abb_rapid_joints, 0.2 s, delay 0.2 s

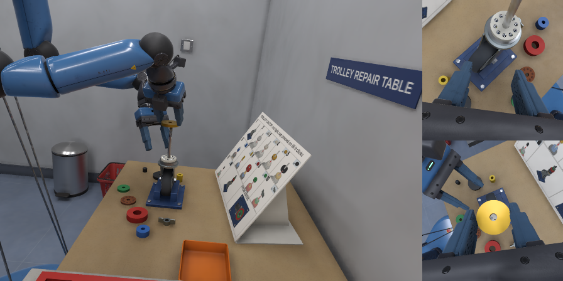R joints -8 4 105 29 -89 128, 505 -48 278, 24 52 -82, 91 -42 0, 47. L joints -9 0 89 31 -70 118, 484 46 159, 24 -52 -82, -90 -43 0, 58. Torso joints 845. Base. Camera 420 -837 499, 24 91 -33, 97 -22 12
T_ROB_R: MoveAbsJ [-8.0,4.2,105.4,28.6,-89.1,127.7], vmax, fine, tool0;
T_ROB_R: g_MoveTo 46.9;
T_ROB_L: MoveAbsJ [-8.6,0.1,88.6,30.6,-70.3,118.1], vmax, fine, tool0;
T_ROB_L: g_MoveTo 57.7;
Set_torso [845.0];
Set_base [0.0,0.0,0.0];

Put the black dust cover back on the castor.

T_ROB_R: MoveAbsJ [-10.6,5.7,103.3,27.8,-87.2,129.6], vmax, fine, tool0;
T_ROB_R: g_MoveTo 37.3;
T_ROB_L: MoveAbsJ [4.1,3.2,74.6,35.3,-68.1,100.4], vmax, fine, tool0;
T_ROB_L: g_MoveTo 69.7;
